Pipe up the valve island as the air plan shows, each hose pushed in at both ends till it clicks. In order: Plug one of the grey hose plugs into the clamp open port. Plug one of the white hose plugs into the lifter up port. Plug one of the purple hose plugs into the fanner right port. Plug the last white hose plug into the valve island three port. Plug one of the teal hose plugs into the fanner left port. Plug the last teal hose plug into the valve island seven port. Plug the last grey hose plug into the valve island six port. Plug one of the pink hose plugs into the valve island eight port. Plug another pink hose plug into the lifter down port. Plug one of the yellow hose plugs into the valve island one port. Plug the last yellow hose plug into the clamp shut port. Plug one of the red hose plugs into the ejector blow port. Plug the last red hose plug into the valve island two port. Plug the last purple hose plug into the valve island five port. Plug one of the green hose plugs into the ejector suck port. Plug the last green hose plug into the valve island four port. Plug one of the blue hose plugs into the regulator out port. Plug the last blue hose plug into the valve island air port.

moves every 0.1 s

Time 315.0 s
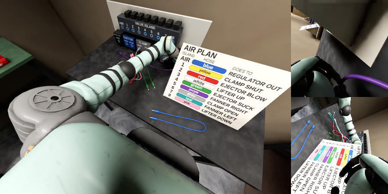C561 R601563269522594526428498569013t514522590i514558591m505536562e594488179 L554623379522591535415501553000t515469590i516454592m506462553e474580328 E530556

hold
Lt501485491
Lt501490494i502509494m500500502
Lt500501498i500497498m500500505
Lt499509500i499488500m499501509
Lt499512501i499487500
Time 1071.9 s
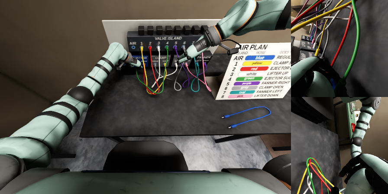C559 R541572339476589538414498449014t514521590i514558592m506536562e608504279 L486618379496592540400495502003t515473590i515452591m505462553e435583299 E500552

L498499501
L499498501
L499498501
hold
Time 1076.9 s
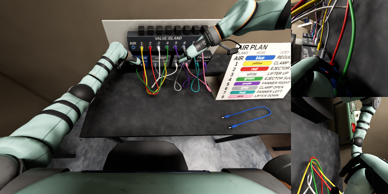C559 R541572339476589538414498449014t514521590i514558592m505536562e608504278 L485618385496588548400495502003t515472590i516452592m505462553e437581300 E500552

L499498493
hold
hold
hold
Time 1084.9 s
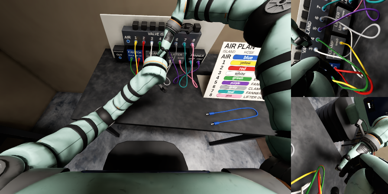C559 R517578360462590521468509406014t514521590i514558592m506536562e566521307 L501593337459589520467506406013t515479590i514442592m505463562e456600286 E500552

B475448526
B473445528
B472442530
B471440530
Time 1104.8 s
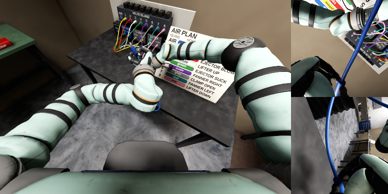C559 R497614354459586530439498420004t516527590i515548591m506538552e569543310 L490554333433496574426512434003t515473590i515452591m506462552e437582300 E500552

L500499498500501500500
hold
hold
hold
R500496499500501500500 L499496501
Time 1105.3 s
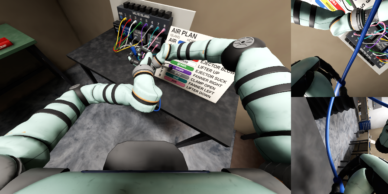C559 R497614354459586530439498421004t516527590i515548591m506538552e569543310 L490554333433496574426512434003t515473590i515452591m506462552e437582300 E500552

R501494500500503500500 L498493502501502500500
R502490502500505501500 L497488505501504500500
R503486504499507501500 L496483508501506501500
R504482505498510500500 L494479511501508501500
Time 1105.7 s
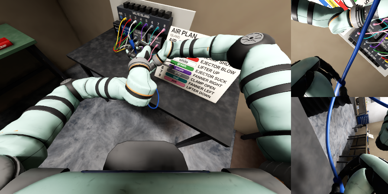C559 R498610356461586533432497427004t516527590i515548591m506538552e571540309 L489548337439494579421512440003t515473590i515452591m506462552e432576302 E500552

R505479507498513500500 L493476514501509501500
R505478508498514501500 L493475514502510502500e467458505
R506479507498514501500 L494476513502511502500t501491496i502508496
R506479507498514501500 L496478513501511502500t501489495i502510495
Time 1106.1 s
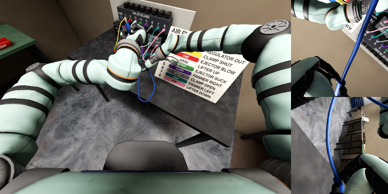C559 R501601360468587537418494443004t516527590i515548591m506538552e576533308 L486538344452490587412511453003t515473590i516452591m506462552e419560304 E500552

R506480507498513501500 L499479512501511502500t501487494i502511494
R507483507499513500500 L501481510501512501500t501486493i502512492
R508483507499514500500 L501483510501513500500t502485492i502514491
R508484506499514500500 L502484510500513500500t503484491i502515490
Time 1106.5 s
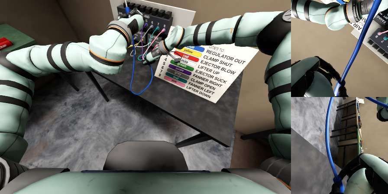C559 R505594364476588541408493462004t516527590i515548591m506538552e579526306 L487531349469489594405511470002t514472590i516452591m506462552e409548301 E500552

R508485505499514500500t501509496i502492496 L502484510500513500500
R509486504500514500500t501511495i502490495 L502485509500513500500t503485492
R510486505500514499500t501512494i502489493 L503486509500513500500e484484489
R510487505499514499500t501513493i502487492 L504487509500513500500
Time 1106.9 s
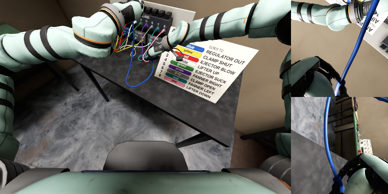C559 R509589367486588545402493483003t516527590i516548591m506538552e580519303 L489525354487489599401511488002t515472590i516452591m506462552e401541297 E500552

R510488504499513500500t501515492i502486491 L503489509500513500500
R509491503499512500500t502514493i502487492 L503492508500512500500
R508492502499510499500t502515492i503486491 L503494507500510500500
R506494501500507499500t501513493i502488492 L503496505500508500500
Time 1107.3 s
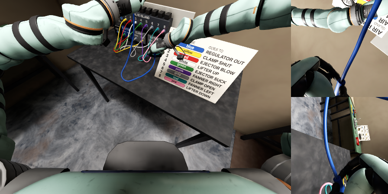C559 R514585369494589545400493500003t516527590i515548591m506538552e580512301 L491522358503489599401511505002t515472590i516453591m506462552e398538294 E500552

R504495500500505500500t501509496i502491496 L502496503500505500500t501489495i502511494
R503496499500503500500t500506497i501494497 L501497501500503500500t500493497i501507496
Li501506497
Ri500493496
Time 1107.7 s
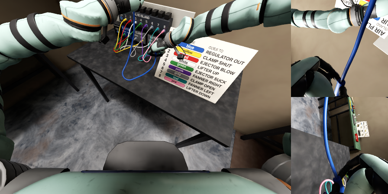C559 R515585370496589545400493504004t516527590i516548592m506538552e579510300 L491522359507489599401511509003t515473590i515452592m506462552e397537294 E500552

Lt501493497
R500499499
hold
hold
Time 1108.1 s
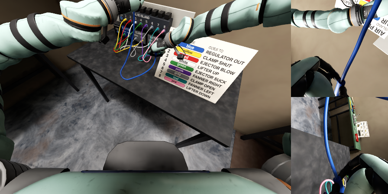C559 R515585370496589545400493504004t516527590i515548591m506538552e579510300 L491522359507489599401511509003t515473590i515452592m506462552e397537294 E500552

L501498498
hold
hold
L501499499
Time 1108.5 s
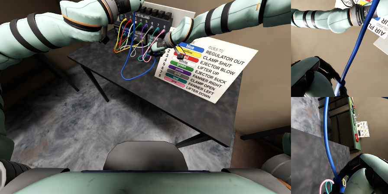C559 R515585370496589545400493504004t516527590i515548591m506538552e579510300 L491522359507489599401511509003t515473590i515452592m506462552e397537294 E500552

hold
hold
hold
B501503499
B504507497
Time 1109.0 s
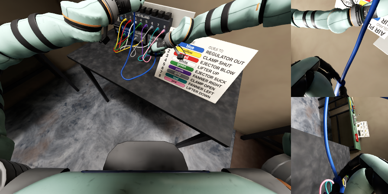C559 R514585370496589545400493504004t516527590i515548591m506538552e579510300 L491522359507489599401511509003t515473590i515452592m506462552e397537294 E500552

B506512495
B508517493
L496499500 B511522491
B513526489
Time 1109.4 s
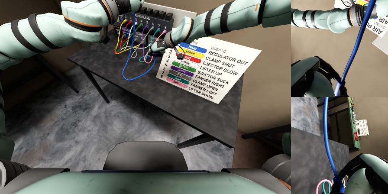C559 R514585370495589545400493504004t516527590i515548591m506538552e578510300 L491522360507489599401511509003t515473590i515452592m506462552e396537294 E500552

B515531487
B518535485
B520539483
B521542482
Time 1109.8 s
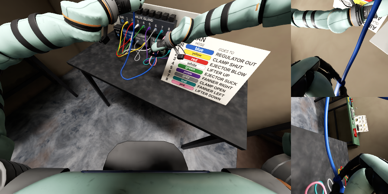C559 R514585370495589546400493504004t516527590i515548591m506538552e578510301 L491522359507489599401511509003t515473590i515452592m506462552e397537294 E500552

B523546481
B525549479
B527552478
B528555477
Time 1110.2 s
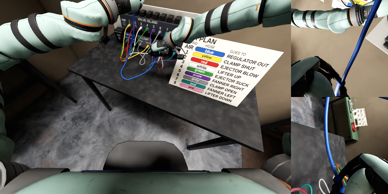C559 R514585370496589546400493504004t516527590i515548591m506538552e579510300 L491522359507489599401511509003t515473590i515452592m506462552e397537294 E500552

B529557476
B530559475
B531561474
B532563473
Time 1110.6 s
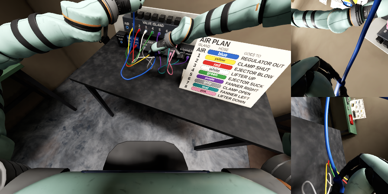C559 R514585370496589545400493504004t516527590i515548591m506538552e579510300 L491522359507489599401511509003t515473590i515452592m506462552e397537294 E500552

B532563473
B533563473
B533564473
B533564473
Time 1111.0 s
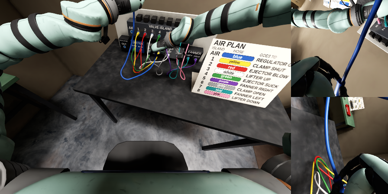C559 R515585370496589545400493504004t516527590i515548591m506538552e579510300 L491522359507489599401511509003t515473590i515452592m506462552e397537294 E500552

B533563473
B532563474
B531562474
B531560474
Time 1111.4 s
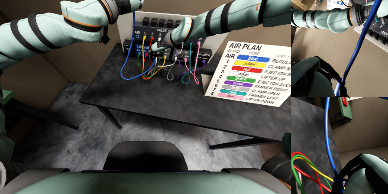C559 R515585370496589545400493504004t516527590i515548591m506538552e579510300 L491522359507489599401511509003t515473590i515452592m506462552e397537294 E500552

B530558476
B528555477
B527553477
B526551478
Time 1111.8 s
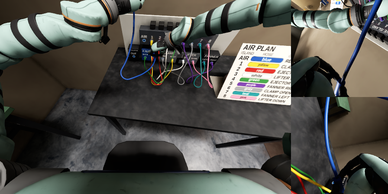C559 R515585370496589545400493504004t516527590i515548591m506538552e580510300 L491522359507489599401511509003t515473590i515452592m506462552e398537294 E500552

B524547480
B522544482
B521541483
B519536484
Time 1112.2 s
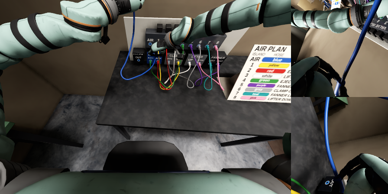C559 R515585369496589545400493504004t516527590i515548591m506538552e580510300 L491522359507489599401511509003t515473590i515452592m506462552e398537294 E500552

B516532486
B514528488
B512524490
B509519492
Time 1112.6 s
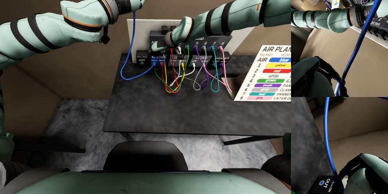C559 R515585369496589545400493504004t516527590i515548591m506538552e579510300 L492522359507489599401511509003t515473590i515452592m506462552e397537295 E500552

B507514494
B505510496
hold
hold
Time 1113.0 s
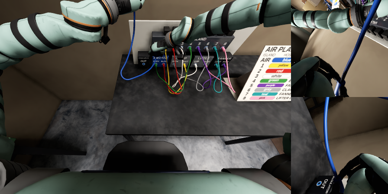C559 R515585369496589545400493504004t516527590i515548591m506538552e580510299 L492522359507489599401511509003t515473590i515452592m506462552e398537293 E500552

Li501507496
hold
hold
hold
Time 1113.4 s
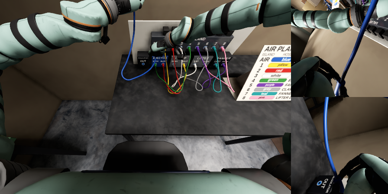C559 R514585370496589545400493504004t516527590i515548591m506538552e579510300 L491522359507489599401511509003t515473590i515452591m506462552e397537294 E500552

hold
hold
hold
hold
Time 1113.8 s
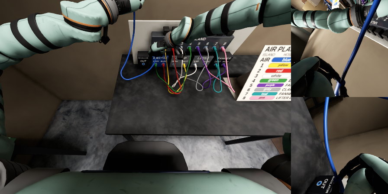C559 R515585370496589545400493504004t516527590i515548591m506538552e579510300 L491522359507489599401511509003t515473590i515452591m506462552e397537294 E500552

R502500505500498499500 L502499504
R503503512500496498500 L503501509
R503505514501495498500 L503502512
R503504515501495498500t500508497i502491495 L503501512
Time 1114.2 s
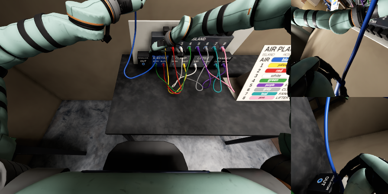C559 R515586373496589545400495500004t516527590i515548591m506538552e578514302 L492523362507489599401511509003t515473590i515452591m506462552e399538296 E500552

R503503514500495498500t500510496i502490494 L504501510
R502503512501496498500t501512495i502489493 L503500509500499500500
R501501506t501514494i502487491 L502500505
Rt502515493i503486490
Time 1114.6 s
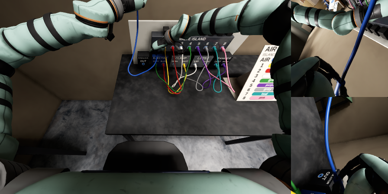C559 R516588379495589545400498493003t515527590i515548591m506538552e575519305 L493524367507489599401511508003t515473590i515452591m506462552e401539297 E500552

R501498499t501511495i502489493 L500498498
Rt500506498i501493496
hold
hold
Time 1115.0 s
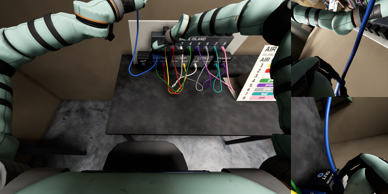C559 R516588380495589546400498493004t515527590i515548591m506538552e575519305 L493524367507489599401511508003t515473590i515452591m506462552e401539297 E500552

Rt501507497
R501498499
hold
R500498499
